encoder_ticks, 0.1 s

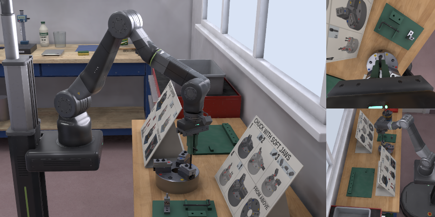R joints 29 44 71 0 64 -149, 529 -331 176, 0 0 -100, -86 -51 0, 5. Torso joints 525. Base. Camera 332 -1647 805, 6 94 -33, 100 -6 1
2374,2549,2858,2047,2782,352,5,525,0,0,2048

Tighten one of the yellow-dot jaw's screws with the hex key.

2375,2549,2858,2047,2783,476,0,525,0,0,2048
